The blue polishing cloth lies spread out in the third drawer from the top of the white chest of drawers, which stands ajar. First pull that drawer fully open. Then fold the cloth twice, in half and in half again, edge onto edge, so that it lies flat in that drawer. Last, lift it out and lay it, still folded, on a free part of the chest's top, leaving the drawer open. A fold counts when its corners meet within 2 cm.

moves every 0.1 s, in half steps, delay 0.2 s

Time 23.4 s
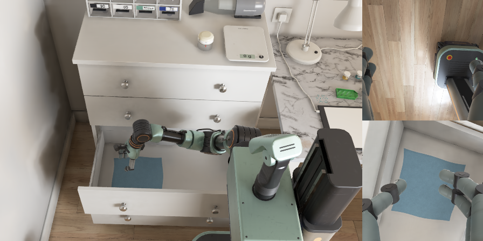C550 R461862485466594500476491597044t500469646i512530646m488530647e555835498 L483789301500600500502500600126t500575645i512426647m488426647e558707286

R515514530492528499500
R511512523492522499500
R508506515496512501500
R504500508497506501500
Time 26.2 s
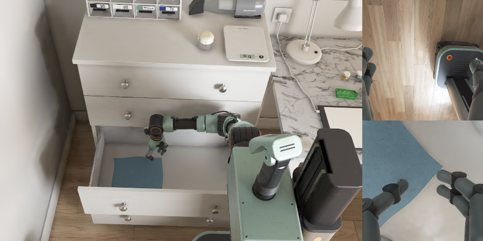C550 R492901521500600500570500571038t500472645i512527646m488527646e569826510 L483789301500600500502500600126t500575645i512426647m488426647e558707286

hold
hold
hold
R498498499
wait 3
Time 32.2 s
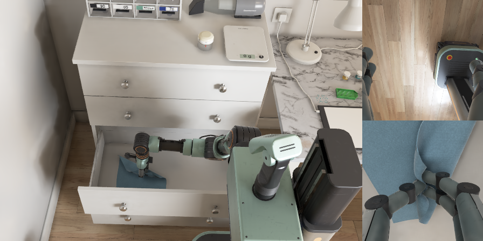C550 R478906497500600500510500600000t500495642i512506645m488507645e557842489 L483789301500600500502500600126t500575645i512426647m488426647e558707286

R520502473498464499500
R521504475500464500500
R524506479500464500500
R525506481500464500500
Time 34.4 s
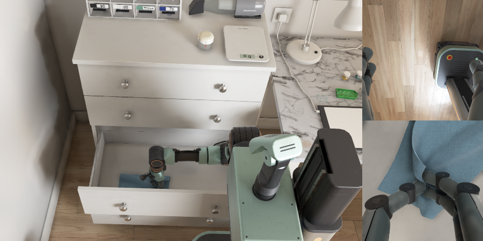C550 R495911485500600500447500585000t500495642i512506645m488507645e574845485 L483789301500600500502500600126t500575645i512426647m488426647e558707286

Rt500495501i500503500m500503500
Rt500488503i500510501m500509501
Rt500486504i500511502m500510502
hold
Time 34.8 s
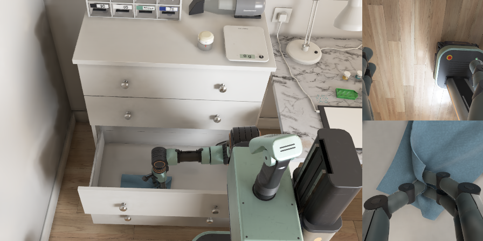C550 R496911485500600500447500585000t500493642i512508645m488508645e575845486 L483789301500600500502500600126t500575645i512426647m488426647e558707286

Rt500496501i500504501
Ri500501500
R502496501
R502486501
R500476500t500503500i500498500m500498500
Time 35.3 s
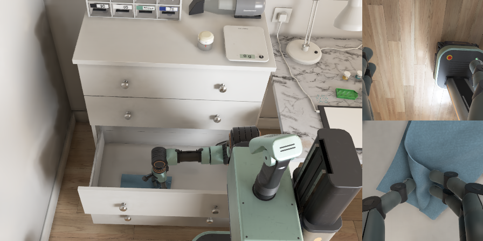C550 R496911485500600500447500585018t500482646i512517647m488517647e575845486 L483789301500600500502500600126t500575645i512426647m488426647e558707286

R495474509498500499500t500505498i500497499m500497499
R489482520t500502500i500498500m500498500
R486490523497500497500t500504499i500497499m500497499
R485496525t500499501i500500501m500500501
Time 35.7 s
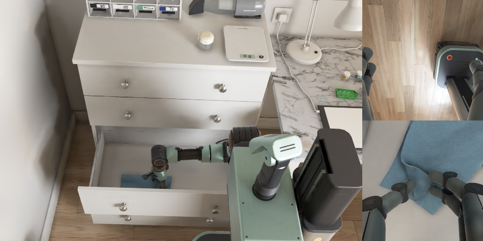C550 R496907486500600499447501585013t500485645i512515646m488515646e574843489 L483789301500600500502500600126t500575645i512426647m488426647e558707286

R490498516498500499500
Rm500501500
hold
hold
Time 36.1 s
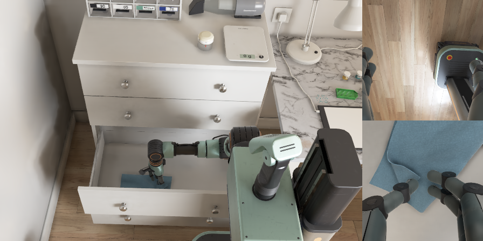C550 R493907490502600498447503585013t500485646i512515647m488515647e571842491 L483789301500600500502500600126t500575645i512426647m488426647e558707286

hold
hold
R502504501500494500500
R501510503500488500500
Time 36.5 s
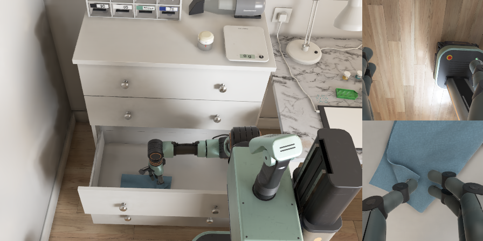C550 R493907490502600498447503585013t500484646i512515647m488515646e571842491 L483789301500600500502500600126t500575645i512426647m488426647e558707286

R501512504500484500500
R501514504499482502500
R501514503499488502500
R503514503500494500500
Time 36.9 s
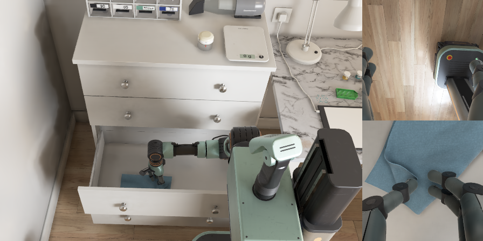C550 R493909490502600498441503580013t500484646i512515647m488515646e571842491 L483789301500600500502500600126t500575645i512426647m488426647e558707286

R501516503
R500516500
hold
R503504499t500496500i500504500m500504501
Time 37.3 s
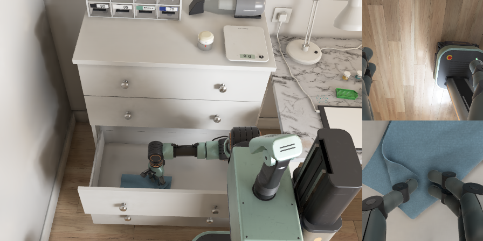C550 R493912491502600498436503576013t500484646i512515647m488515646e571843489 L483789301500600500502500600126t500575645i512426647m488426647e558707286

R506504496502500501500t500494500i500506500
R509502492t500494500i500506500m500504500
R509502492502502501500t500489500i500511500m500509500
R509502492i500508500
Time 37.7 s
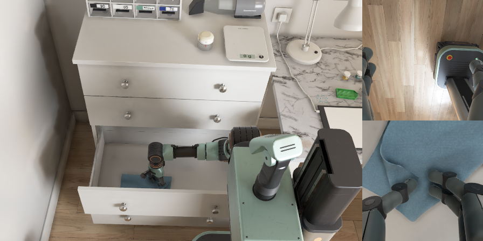C550 R493913491501600498435502576016t500483645i512516646m488516646e571843489 L483789301500600500502500600126t500575645i512426647m488426647e558707286

R510502491501500503500t500486500i500514500m500513500
R510502491t500489500m500511500
R510502491t500485500i500515500m500516500
R510502491t500487500i500513500m500514500
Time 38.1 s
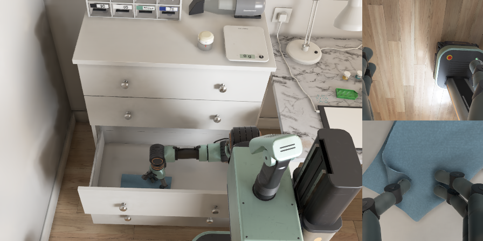C550 R495913489500600500436500577035t500473645i512526646m488524646e573844488 L483789301500600500502500600126t500575645i512426647m488426647e558707286

R509502492t500485499i500515499m500516499
R509502492t500487499i500514499m500515499
R509502492t500488499i500513499m500514499
R509500492t500492500i500513499m500514499
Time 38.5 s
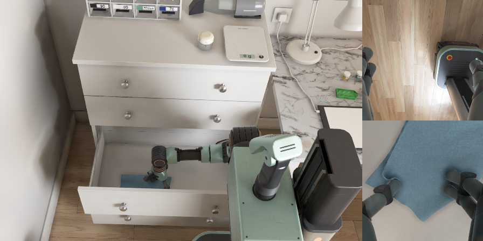C550 R496913487500600500436500577070t500455644i512542646m488541645e575844487 L483789301500600500502500600126t500575645i512426647m488426647e558707286

R507500492t500500502m500511500
R507500492500500500500t500500502i500510500m500511500
R509498492t500501501i500500501m500502501
R509498492t500496501i500498502m500502501
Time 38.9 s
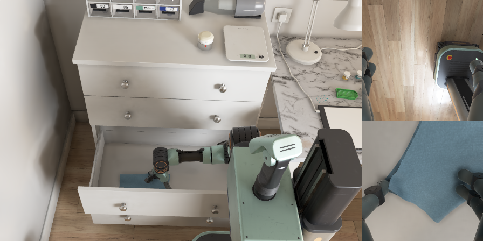C550 R498914485500600500436500577092t500448645i512556645m488557645e577844486 L483789301500600500502500600126t500575645i512426647m488426647e558707286

R508500490t500494500m500497501
R508500490t500492500i500500501m500499501
Rt500493500m500498501
Rt500492500i500503501m500502501
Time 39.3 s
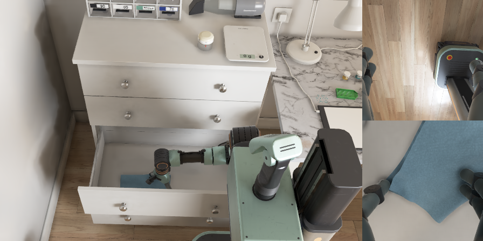C550 R499913484500600500436500577096t500445646i512557646m488559646e578845485 L483789301500600500502500600126t500575645i512426647m488426647e558707286

R502492501t500491499i500506501m500504501
R502484501t500492498i500507500m500505500
R496470505t500499500i500503500m500503500
R493456508t500503501i500500499m500501500
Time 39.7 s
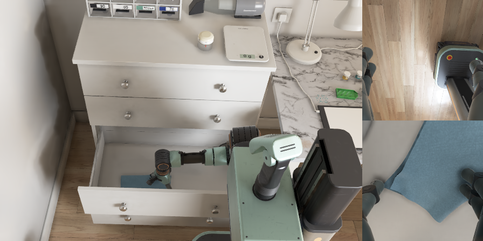C550 R500912483500600500436500577111t500434645i512562647m488562647e579844486 L483789301500600500502500600126t500575645i512426647m488426647e558707286

R490450511i500499500m500499500
R489452513m500499500
R492460512t500501500
R495472509
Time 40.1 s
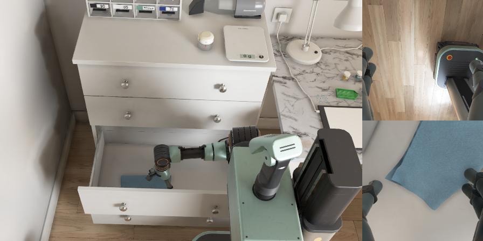C550 R498904485500600500436500577110t500436646i512563647m488563647e577841492 L483789301500600500502500600126t500575645i512426647m488426647e558707286

R498484506
R499494502
hold
hold
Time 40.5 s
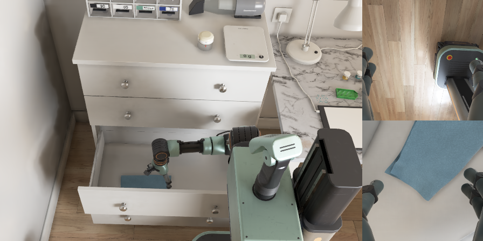C550 R497899487500600500436500577109t500436646i512563647m488563647e576839495 L483789301500600500502500600126t500575645i512426647m488426647e558707286

R487498500500506500500t500503500i500496500m500496500
R472498501500514500500t500511500i500489500m500489500
R454498504500520500500t500511500i500489500m500489500
R443498506500526500500t500508500i500489500m500489500
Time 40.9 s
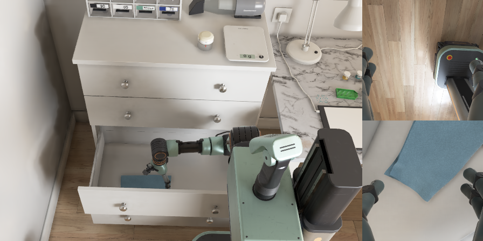C550 R495899486500600500438500579105t500438646i512561647m488560647e575840494 L483789301500600500502500600126t500575645i512426647m488426647e558707286

R435498505500532500500t500505500i500489500m500489500
R433498505502534501500t500504500i500489500m500488500
R430496506502534501500t500506500i500490500m500490500
R431496504500532500500t500508500i500495500m500495500
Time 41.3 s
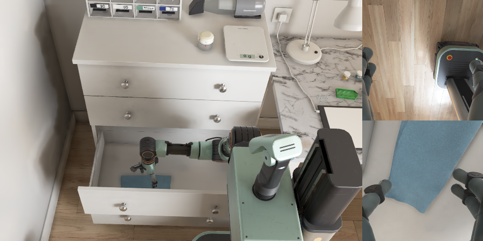C550 R480899488500600500459500591078t500449646i512545647m488544647e560844486 L483789301500600500502500600126t500575645i512426647m488426647e558707286

R429496505500532500500t500509500i500496500m500497500
R431498504501532503500t500498500i500499500
R435498505501532503500t500504499i500493499m500493499
R441496505502528501500t500501500i500499500m500499500
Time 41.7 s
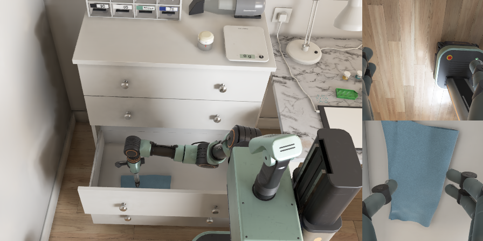C550 R467898489501600499479501598065t500457646i512539647m488539647e547843481 L483789301500600500502500600126t500575645i512426647m488426647e558707286

R457496502502520501500t500509499i500495499m500495499
R470496502501514503500t500503500i500502500m500503500
R487498502499508502500
hold
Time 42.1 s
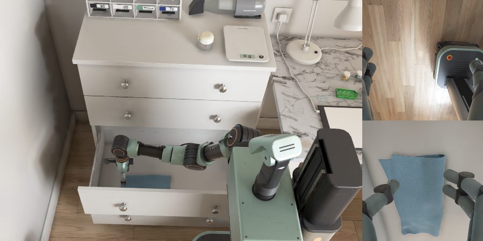C550 R456898489501600500498500600057t500461645i512535646m488535646e535839477 L483789301500600500502500600126t500575645i512426647m488426647e558707286

hold
hold
R501508498508500501500t500496500i500505500m500504500
R501516498517502499500t500492500i500508500m500508500
R503526499523504499500
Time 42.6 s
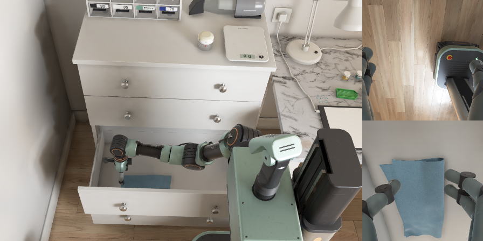C550 R454898490500600501500499600060t500461645i512538646m488538646e533839476 L483789301500600500502500600126t500575645i512426647m488426647e558707286

R503528499525506500500
R503526497522504499500i500502500
R501520498515502501500
R501520498508500501500
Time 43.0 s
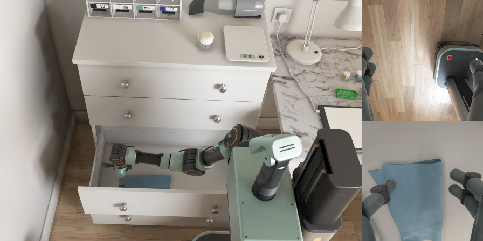C550 R455904490501599515503485599074t500454645i512545646m488545646e533841470 L483789301500600500502500600126t500575645i512426647m488426647e558707286

R503520499
R502520501
R502520501t500501500i500499500m500499500
R501512498497500501500t500505500i500496500m500496500
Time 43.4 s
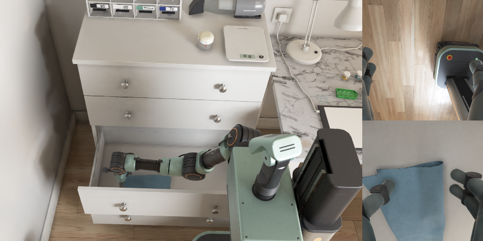C550 R455909489501598522503478597075t500453645i512545646m488546646e532841467 L483789301500600500502500600126t500575645i512426647m488426647e558707286

R499504496496502501500t500503500
R501506496496502501500t500504500
R501504498496500501500t500509500i500493500m500493500
R501504496494500500500t500501500i500499500m500499500
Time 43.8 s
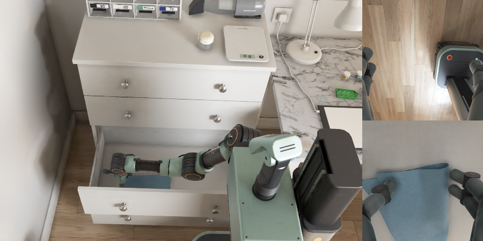C550 R455911489501598520504480598068t500457645i512542646m488543646e532841467 L483789301500600500502500600126t500575645i512426647m488426647e558707286

R501506496494500500500t500506500i500495500m500494500
R501504496493500502500t500512498i500489499m500489499
R501504496493500502500t500518497i500484498m500484498
R501504496492502499500t500517497i500485498m500485498
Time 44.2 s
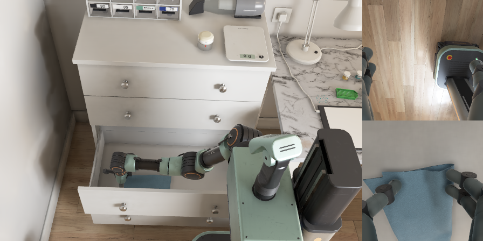C550 R455912488501599516504484599059t500463645i512539646m488539646e532841468 L483789301500600500502500600126t500575645i512426647m488426647e558707286

R501502496492502499500t500512497i500489498m500489498
R501500496491500501500t500505500i500493500m500493500
R501500498489500502500t500501501i500497500m500497500
R501502498487500502500t500496502i500501501m500501501
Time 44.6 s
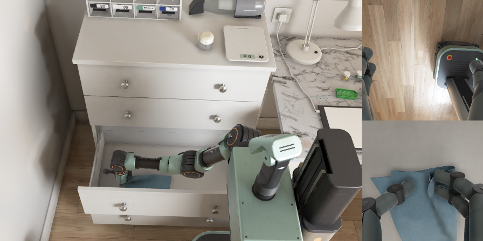C550 R455913487501600510505490599023t500482642i512522644m488522644e531840469 L483789301500600500502500600126t500575645i512426647m488426647e558707286

R500502500487500500500t500490503i500507502m500507502
R502500501t500487503i500510502m500510502
Rt500488503i500510502m500509502
Rt500491501i500509501m500508501
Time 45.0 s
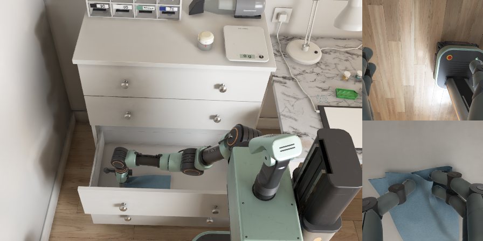C550 R454913486500600500505500600027t500478644i512521645m488522645e531839472 L483789301500600500502500600126t500575645i512426647m488426647e558707286

Rt500493501i500508501m500506501
Rt500494501i500507501m500505501
hold
Rt500494500i500507501m500506500
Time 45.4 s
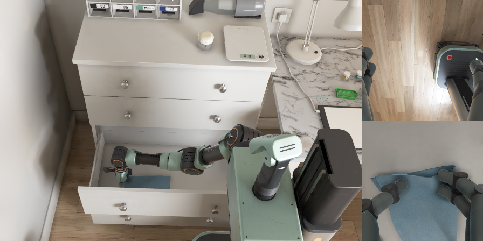C550 R454913486500600500505500600044t500469645i512529646m488529646e531839472 L483789301500600500502500600126t500575645i512426647m488426647e558707286

R503506497t500494500m500507500
R504506495t500492500i500508501m500508500
R504506495m500507500
Rt500492500i500509500m500508500
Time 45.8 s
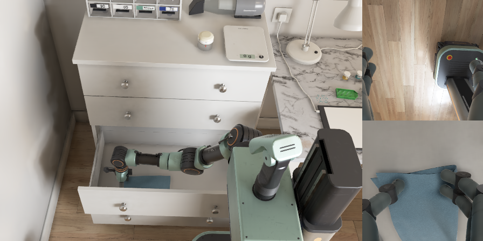C550 R454913486500600500505500600050t500466645i512532646m488532646e531839472 L483789301500600500502500600126t500575645i512426647m488426647e558707286

R503498499i500508500
R504488499
R503472499t500499500i500502500m500501500
R502456501t500510499i500491499m500493499
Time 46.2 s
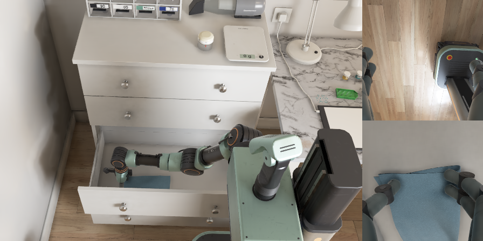C550 R454913485500600500505500600065t500459645i512540646m488541646e532840471 L483789301500600500502500600126t500575645i512426647m488426647e558707286

R502448501t500518498i500485499m500486499
R500446500t500501500i500499500m500499500
R500458500t500496501i500503501m500501501
R502472501i500505501
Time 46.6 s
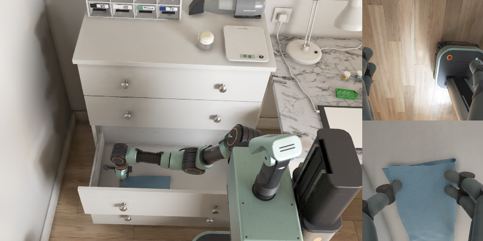C550 R455905485500600500505500600051t500467645i512534646m488535646e533840473 L483789301500600500502500600126t500575645i512426647m488426647e558707286

R502484501
hold
hold
hold
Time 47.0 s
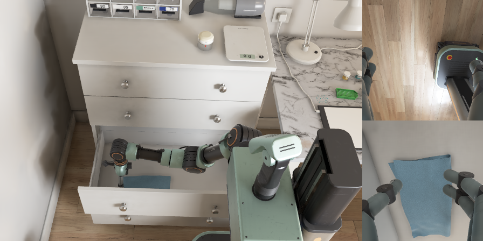C550 R455899485500600500505500600056t500463646i512536647m488536647e533840474 L483789301500600500502500600126t500575645i512426647m488426647e558707286

R499500502499494502500t500509500i500491500m500492500
R501500504499486502500t500502500i500498500m500499500
R504502508500476500500t500508499i500494499m500494499
R504502508500470500500t500505500i500494500m500494500
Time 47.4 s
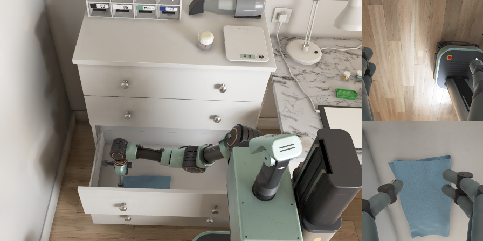C550 R455899486499600500500500600048t500468646i512532647m488532647e534840474 L483789301500600500502500600126t500575645i512426647m488426647e558707286

R503502510500466500500i500495500m500495500
R502502511500464500500t500504500i500495500m500495500
R502502511500464500500i500498500m500498500
R502502511500466500500t500509497i500493498m500493498
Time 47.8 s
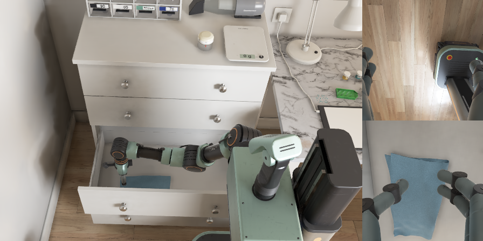C550 R455900487500600500479500598038t500472646i512527647m488528647e534840475 L483789301500600500502500600126t500575645i512426647m488426647e558707286

R502502511500466500500t500502500i500498500m500498500
R502502511500464500500t500507499i500494499m500494499
R502502511500464500500t500497502i500501501m500501501
R503502510500464500500
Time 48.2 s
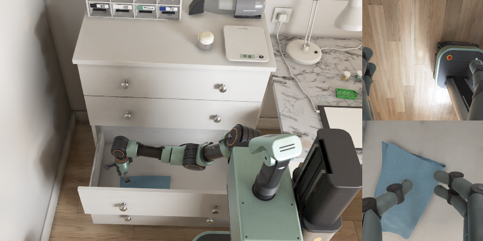C550 R455901490500600500451500587027t500478645i512522646m488523646e534839477 L483789301500600500502500600126t500575645i512426647m488426647e558707286

R501502509500466500500
R501502509500470500500t500498500
R502500507500476500500i500501500
R503498505499484502500
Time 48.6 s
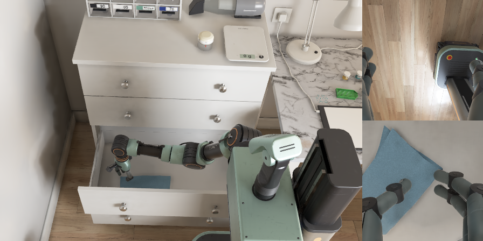C550 R456901492500600500432501574031t500476646i512523647m488524647e534838478 L483789301500600500502500600126t500575645i512426647m488426647e558707286

hold
R501498503500498500500
hold
hold
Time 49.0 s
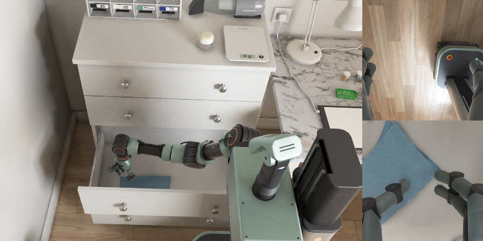C550 R456901493500600499425500567032t500475646i512524647m488524647e534838478 L483789301500600500502500600126t500575645i512426647m488426647e558707286

R502516501
R503532503502502501500
R503536503
R502532501
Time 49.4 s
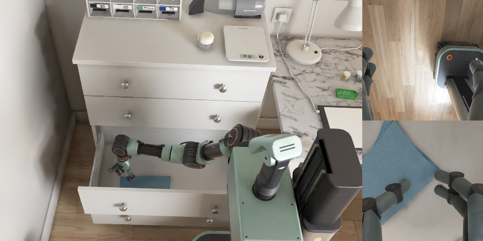C550 R456905493500600500426500567032t500475646i512524647m488524647e534838478 L483789301500600500502500600126t500575645i512426647m488426647e558707286

R500526500
R502522501
R503512499
hold
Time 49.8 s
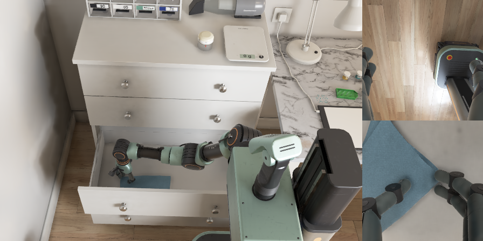C550 R456911494500600500426500567032t500475646i512524647m488524647e532838476 L483789301500600500502500600126t500575645i512426647m488426647e558707286

hold
hold
R502500501
R500504500
R500504500
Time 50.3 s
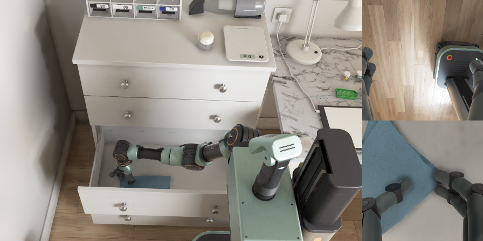C550 R456912493500600500426500567032t500475646i512524647m488524647e533838476 L483789301500600500502500600126t500575645i512426647m488426647e558707286

R500504500
R502506501
R502506501
hold
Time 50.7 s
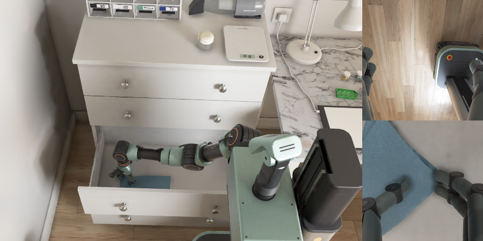C550 R456913493500600500426500567032t500475645i512524647m488524647e532838476 L483789301500600500502500600126t500575645i512426647m488426647e558707286

R502506501
Rt500502500i500498500m500498500
Rt500509497i500493498m500493498
Rt500515495i500488497m500488497
R502504501t500516494i500488496m500487496
Rt500512496i500490497m500490497
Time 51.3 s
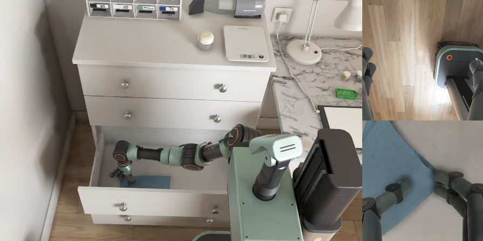C550 R456913493500600500426500567023t500480644i512520645m488520646e532838476 L483789301500600500502500600126t500575645i512426647m488426647e558707286

Rt500508498i500493498m500493498
R502502501i500495499m500495499
R502504501t500504500i500496500m500496500
R502506501t500502500m500497500
